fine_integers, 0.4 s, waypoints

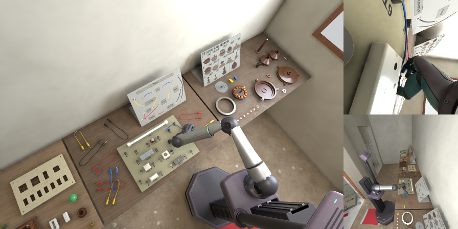R 523 167 7, -18 -72 -67, 97 -25 0, 11, tips 17 28 106, 17 66 108, 6 43 74, -10 41 66, -22 40 59. Base. Camera 186 567 1323, 36 -20 -91, -30 -95 9
52280,16700,676,19670,15238,-8689,1135,1742,2838,10608,1736,6613,10763,614,4332,7383,-987,4061,6625,-2163,3951,5912,0,0,0

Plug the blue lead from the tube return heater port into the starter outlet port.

52257,16797,302,19658,15256,-8654,1183,1680,2781,10623,1758,6624,10749,624,4395,7372,-996,4075,6591,-2150,3884,5825,0,0,0
